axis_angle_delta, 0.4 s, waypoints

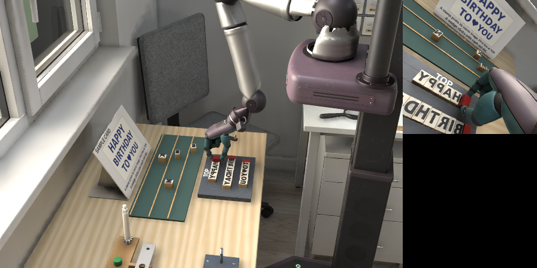R 381 -49 37, 0 0 -100, 99 11 0, 11, tips 15 29 124, 15 64 125, 7 45 62, -10 43 56, -22 42 51. Base. Camera 11 1352 986, 25 -82 -51, -96 -29 0

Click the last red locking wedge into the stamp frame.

position: 0.0 0.3 -0.2; gripper: 0.0; thumb: 0.2 2.2 -0.7; index: 0.4 -2.0 -0.7; middle: 0.0 0.0 0.0; ring: 0.0 0.0 0.0; little: 0.1 0.0 0.0
base: 0.0 0.0 0.0
